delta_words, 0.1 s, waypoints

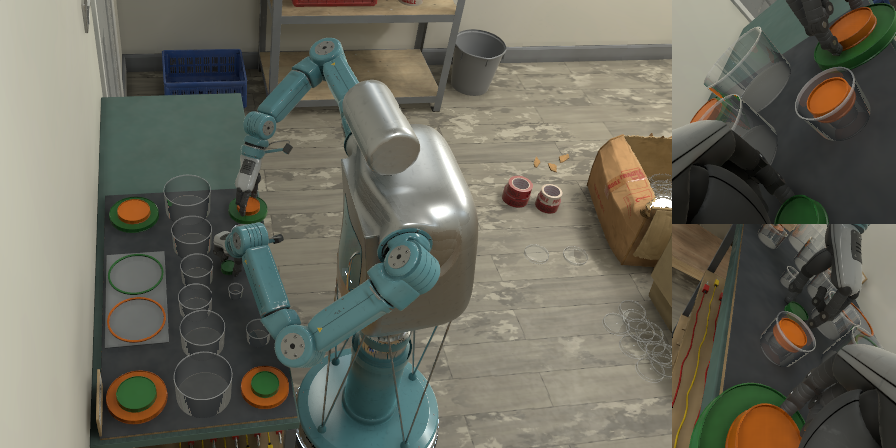R -100 1481 1591, 0 100 -1, -33 -1 -94, 40, tips 16 7 125, 16 81 125, 6 44 73. L -132 1490 1372, -1 100 1, 65 2 -76, 25, tips 16 -16 125, 15 -70 126, 6 -44 74. Base. Camera 1515, 7 69 72, 100 -10 0

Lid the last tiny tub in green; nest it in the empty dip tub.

R left 1 up 17 near 8 tipaway 0 close 15t501528497i502474495m500500497 L right 5 up 15 near 19 tipaway 0 close 16t501474494i503524491m500500498 B500500500
